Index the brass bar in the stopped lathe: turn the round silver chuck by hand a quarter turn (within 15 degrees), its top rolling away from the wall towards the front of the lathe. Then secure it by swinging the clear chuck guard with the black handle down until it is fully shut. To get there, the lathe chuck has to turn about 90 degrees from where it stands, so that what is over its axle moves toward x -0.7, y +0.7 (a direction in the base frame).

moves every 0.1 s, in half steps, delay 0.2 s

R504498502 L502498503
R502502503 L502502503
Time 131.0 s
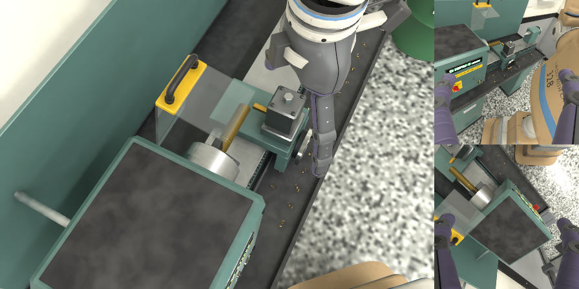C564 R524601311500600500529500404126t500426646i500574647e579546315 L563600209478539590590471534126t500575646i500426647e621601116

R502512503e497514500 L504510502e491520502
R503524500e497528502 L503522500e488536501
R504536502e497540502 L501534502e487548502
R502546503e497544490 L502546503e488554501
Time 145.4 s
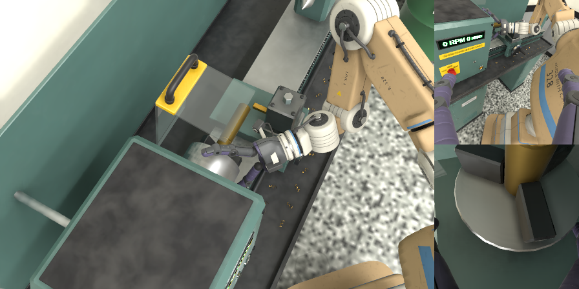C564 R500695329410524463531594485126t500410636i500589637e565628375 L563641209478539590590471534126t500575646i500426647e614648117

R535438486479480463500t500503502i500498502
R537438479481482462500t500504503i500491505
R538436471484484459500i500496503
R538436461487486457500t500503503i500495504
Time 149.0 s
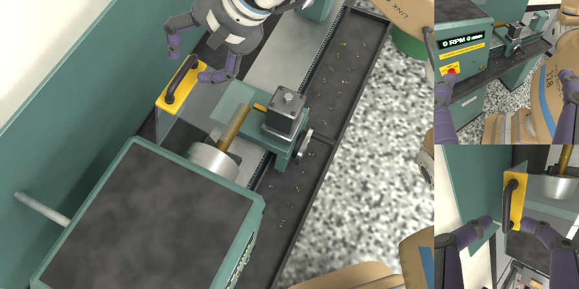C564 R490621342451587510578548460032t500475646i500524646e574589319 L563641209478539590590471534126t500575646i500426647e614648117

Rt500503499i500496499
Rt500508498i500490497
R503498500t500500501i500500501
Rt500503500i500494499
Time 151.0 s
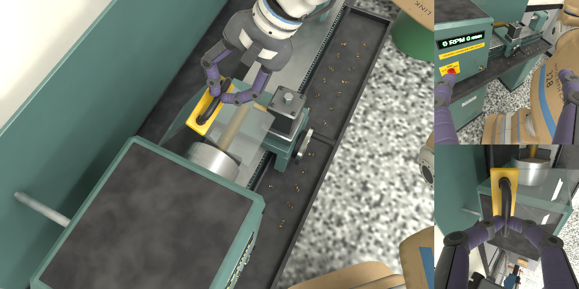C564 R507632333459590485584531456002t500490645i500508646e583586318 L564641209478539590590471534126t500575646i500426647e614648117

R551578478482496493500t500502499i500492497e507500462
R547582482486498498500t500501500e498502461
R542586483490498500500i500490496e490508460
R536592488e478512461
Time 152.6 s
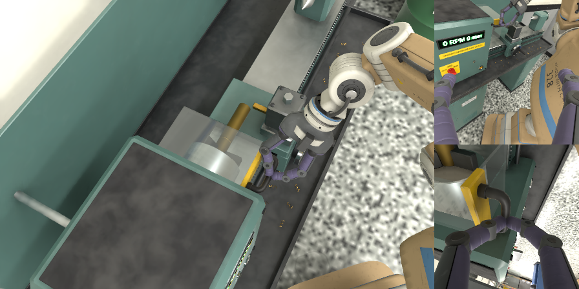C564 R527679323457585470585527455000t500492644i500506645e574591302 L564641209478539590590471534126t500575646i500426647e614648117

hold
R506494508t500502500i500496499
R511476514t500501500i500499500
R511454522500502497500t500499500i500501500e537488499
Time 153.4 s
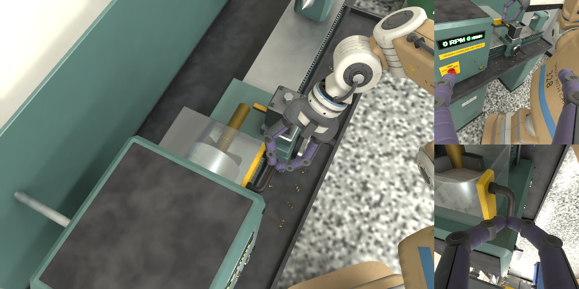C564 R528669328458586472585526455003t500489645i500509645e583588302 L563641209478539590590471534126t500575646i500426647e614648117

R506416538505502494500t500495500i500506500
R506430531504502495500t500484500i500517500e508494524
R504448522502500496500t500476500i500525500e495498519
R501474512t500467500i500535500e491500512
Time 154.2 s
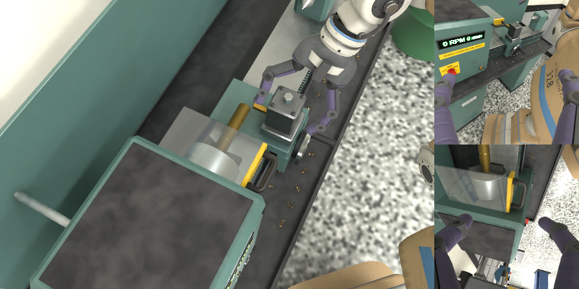C564 R530647337463590477586524455105t500439647i500560648e588586308 L563641209478539590590471534126t500575646i500426647e614648117

hold
R502498503t500499500
hold
Rt500501500
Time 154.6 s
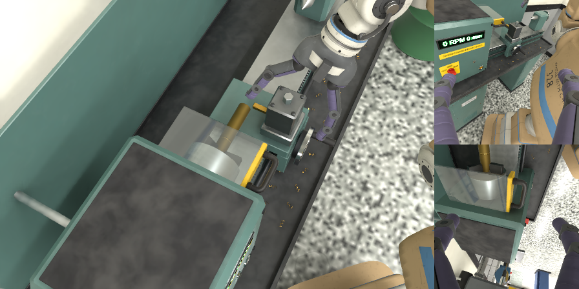C564 R530647337463590477586524455120t500431646i500568647e588586308 L563641209478539590590471534126t500575646i500426647e614648117

hold
hold
hold
hold
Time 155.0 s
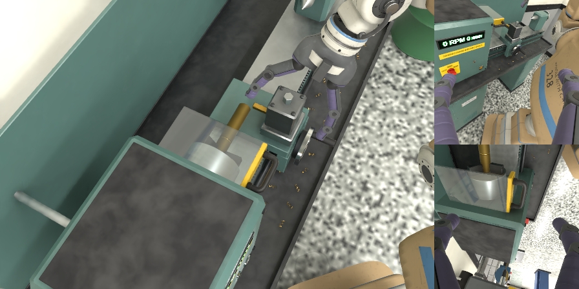C564 R530647337463590477586524455120t500432646i500568647e588586308 L563641209478539590590471534126t500575646i500426647e614648117

hold
hold
hold
hold
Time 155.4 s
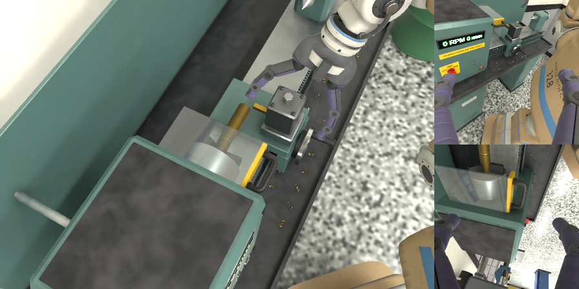C564 R530647337463590477586524455120t500432646i500568647e588586308 L563641209478539590590471534126t500575646i500426647e614648117

done
